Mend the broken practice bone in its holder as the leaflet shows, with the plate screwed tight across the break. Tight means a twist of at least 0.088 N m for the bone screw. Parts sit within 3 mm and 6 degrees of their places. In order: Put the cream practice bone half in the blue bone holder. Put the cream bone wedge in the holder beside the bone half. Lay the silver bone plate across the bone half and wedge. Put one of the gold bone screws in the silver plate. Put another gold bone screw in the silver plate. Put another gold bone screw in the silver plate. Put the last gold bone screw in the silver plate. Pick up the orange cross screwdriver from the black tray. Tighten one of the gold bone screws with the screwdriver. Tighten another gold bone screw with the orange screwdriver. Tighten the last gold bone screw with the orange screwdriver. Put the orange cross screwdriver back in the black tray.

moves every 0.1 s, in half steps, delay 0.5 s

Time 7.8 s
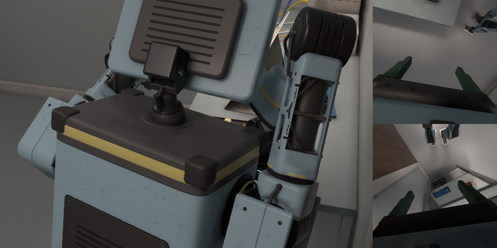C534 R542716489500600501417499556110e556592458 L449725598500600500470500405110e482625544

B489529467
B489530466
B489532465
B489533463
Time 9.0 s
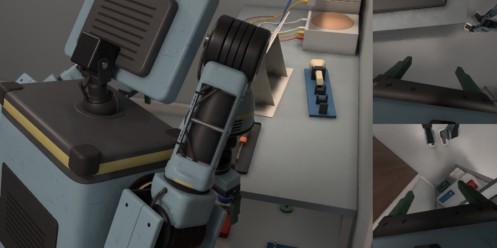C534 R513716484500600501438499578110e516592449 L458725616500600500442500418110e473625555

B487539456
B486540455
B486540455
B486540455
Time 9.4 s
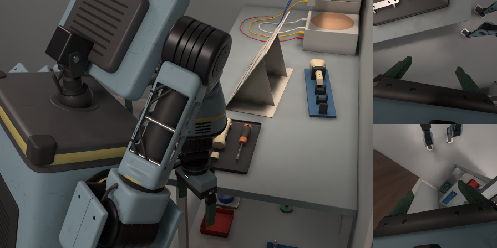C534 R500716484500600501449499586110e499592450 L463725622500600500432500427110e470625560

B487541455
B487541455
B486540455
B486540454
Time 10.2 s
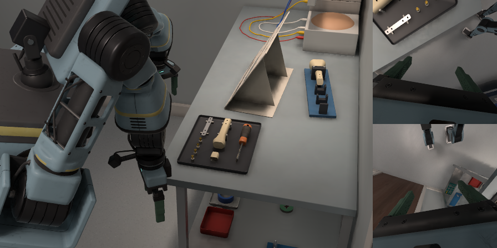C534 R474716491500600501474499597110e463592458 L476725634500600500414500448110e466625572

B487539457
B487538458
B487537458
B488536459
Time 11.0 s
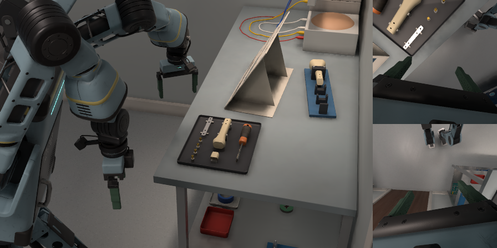C534 R452716504501600501502499600110e432592475 L492725641500600500404500473110e466625584

B489531465
B489530466
B490529467
B490527469
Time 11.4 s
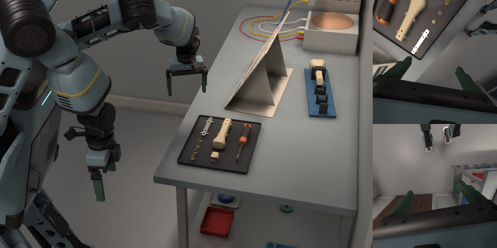C534 R443716512501600501514499599110e420592485 L500725642500600500401500485110e467625589

B491526470
B491525472
B492524474
B492522475
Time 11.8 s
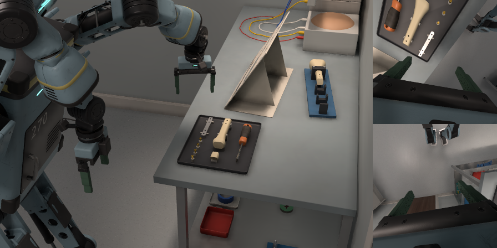C534 R436716519501600501524499597110e411592495 L507725643500600500400500496110e468625594

B492520477
B493519479
B494517481
B495515483
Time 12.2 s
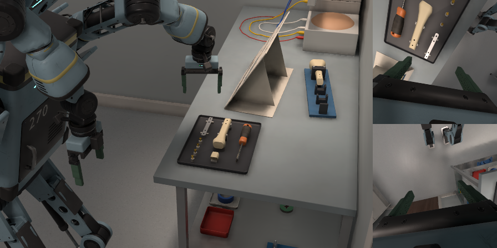C534 R431716526501600501533499594110e404592504 L513725643500600500400500505110e470625597

B495514484
L499500498 B495512486
B496510489
B497508491
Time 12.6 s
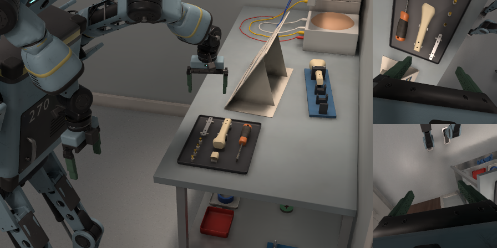C534 R427716532501600500540499592110e399592511 L517725643500600500401500512110e471625600

B498507492
B498505494
B499503497
hold
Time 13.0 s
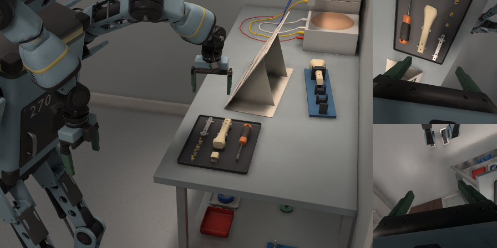C534 R426716536501600500544499590110e396592516 L520725642500600500401500517110e472625602

B499501498
B497503495
B495506491
B492509487
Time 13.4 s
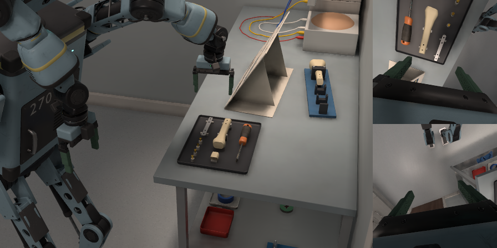C534 R425716538501600500546499589110e395593518 L522725642500600500402500519110e472625602

B490512483
B489514480
B487516476
B484519472
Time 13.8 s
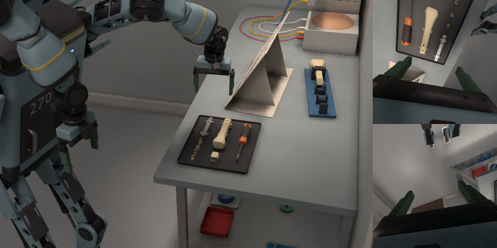C534 R424716538501600501547499588110e394593520 L522725641500600500402500520110e472625603

B483521469
B481523466
B480525464
B478527461
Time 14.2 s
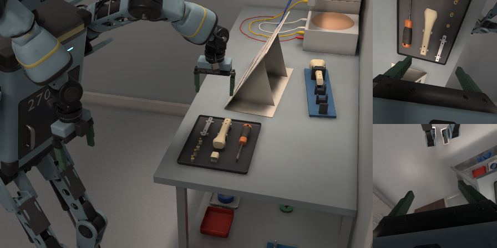C534 R419716542501600500551499586110e388592526 L523725640500600500403500525110e471625604

B477529457
B475531455
B474533453
B473535450
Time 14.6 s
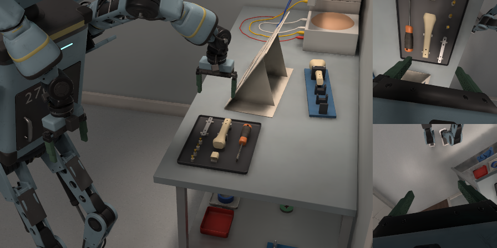C534 R411716551501600500560499580110e378592538 L524725638500600500406500535110e469625607

B472536448
B471537446
B470538445
B470539445
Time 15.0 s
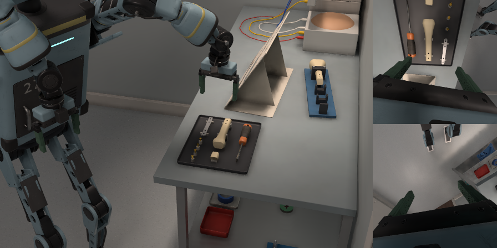C534 R402716563501600500570499571110e367592556 L526725634500600500412500547110e467625612

B469540443
B469540442
B469540442
B468541441
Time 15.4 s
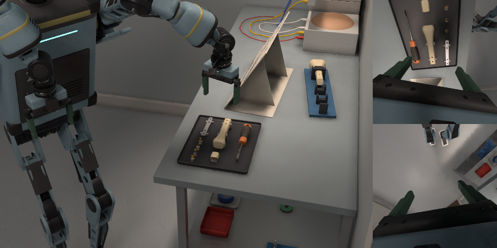C534 R394716579501600500581499559110e358592578 L527725630500600500421500561110e465625617

B468541442
B469541442
B469540442
B469539443
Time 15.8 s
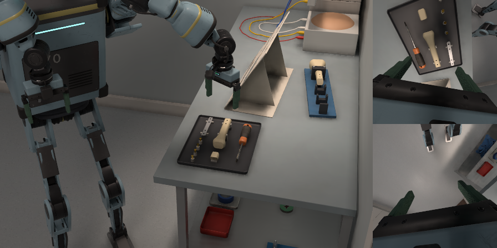C534 R388716599501600500590499544110e352592604 L528725625500600500433500574110e465625623

B469539443
B470539445
B472537447
B472536448
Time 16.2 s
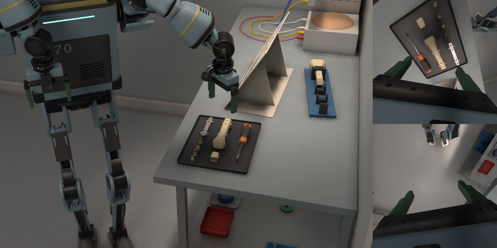C534 R385716619501600500596499527110e351592631 L528725619500600500447500585110e465625629

B473535450
B474533453
B475531454
B477529457
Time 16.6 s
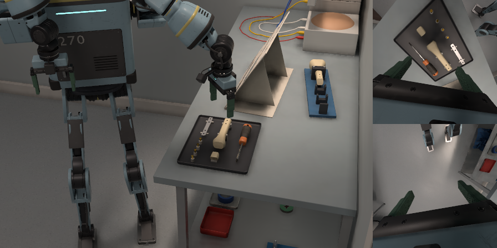C534 R386716639501600499600499510110e355592656 L527725614500600500462500593110e467625634

B478527460
B479525463
B481523466
B483521469
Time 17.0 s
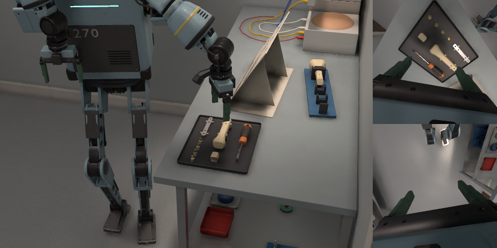C534 R390716656501600499600499494110e362592677 L525725610500600500477500597110e469625639

B485519473
B486517476
B488514479
B491511483
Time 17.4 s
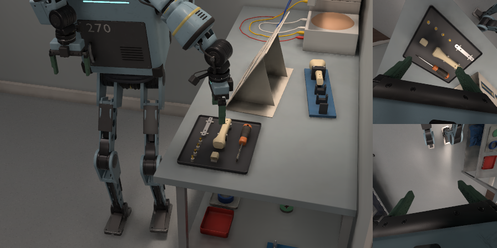C534 R395716669501600499598499482110e369592693 L523725607500600500489500599110e471625642

B493509487
B495506491
B497503495
hold
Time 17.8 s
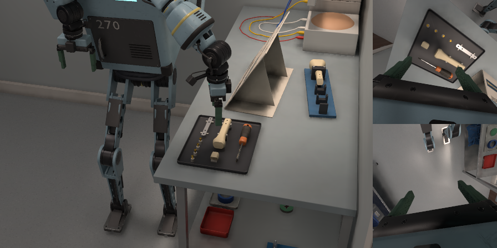C534 R399716677501600499597499474110e374592702 L522725605500600500497500600110e473625644

hold
hold
hold
hold
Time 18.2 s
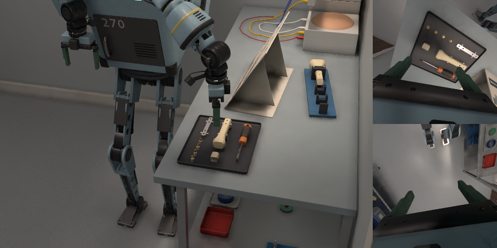C534 R401716680500600499596499471110e377592706 L521725604500600500501500600110e473625645

hold
hold
L504504511500480500460
L509510527500456500460
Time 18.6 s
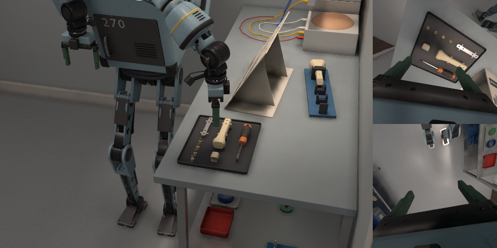C534 R401716680501600499596499471110e377592706 L521725604500600500501500600110e473625645

L515518546500438500460
L520524563500426500460
L525538575498420500500
L525550577498418500500
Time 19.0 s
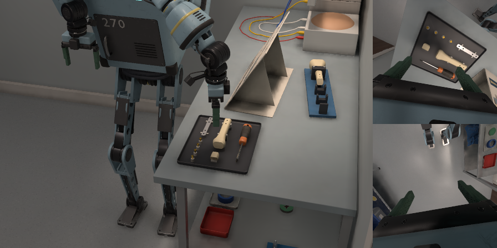C534 R401716680501600499596499471110e377592706 L521725605500600500495500600100e473626645

L521552565500420500500
L515550548502422500500
L510540531502434498500
L505526515500452498500e510514490
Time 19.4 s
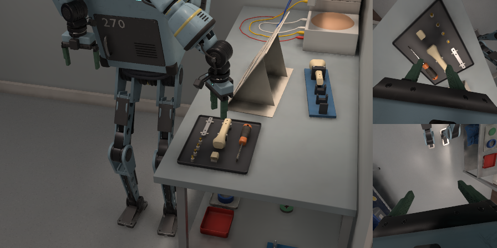C534 R401716681501600499596499471110e377592706 L526731618500600500444500583046e472627645

L502512508500474500500
hold
L500500500500500500500
hold
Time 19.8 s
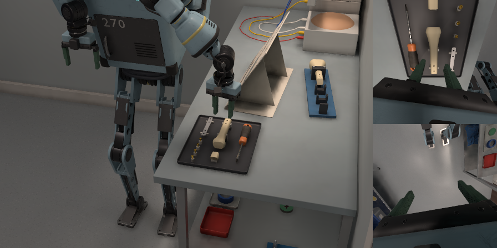C534 R401716680501600499596499471110e377593706 L529742629500600500408500538046e475633640

L500504498
L502526500
L504550499
L504558499e504556481
L502552498e489562486
